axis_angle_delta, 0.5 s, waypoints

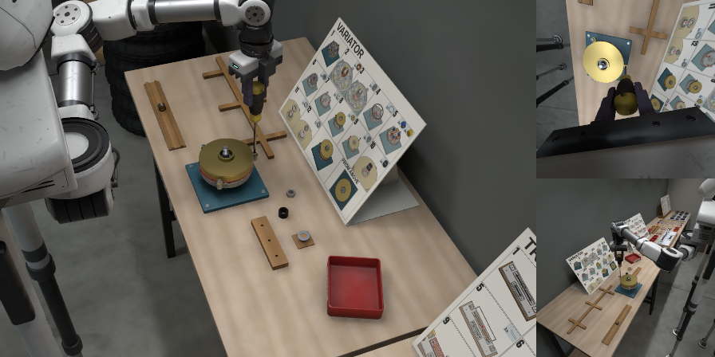R 641 216 1084, 0 0 -100, 92 39 0, 31. Base. Camera 248 -831 1982, 26 64 -72, 93 -36 3

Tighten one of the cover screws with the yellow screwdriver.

position: 0.2 -0.2 -0.2; rotation: 0.00 0.00 -1.00 68.0; gripper: 0.0
